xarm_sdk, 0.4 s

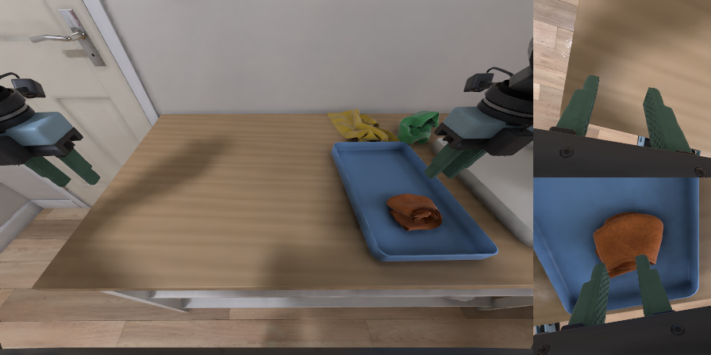R 479 -343 893, 0 0 -100, 3 -100 0, 27. L 461 361 891, 0 0 -100, 8 -100 0, 45. Base. Head 0 49. Camera 240 0 1145, 66 0 -75, 0 -100 0
right.set_servo_cartesian([479.2, -343.3, 892.6, -179.9, 0.1, 1.5])
right.set_gripper_position(212)
left.set_servo_cartesian([461.1, 360.9, 891.5, 179.9, 0.0, 4.8])
left.set_gripper_position(346)
base.move(0.0, 0.0, 0.0)
head.move(0.0, 48.6)

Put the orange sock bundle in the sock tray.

right.set_servo_cartesian([470.6, -322.6, 861.2, -177.1, 0.2, 11.7])
right.set_gripper_position(280)
left.set_servo_cartesian([461.2, 360.9, 891.4, 179.9, 0.0, 4.8])
base.move(0.1, 0.1, 0.0)
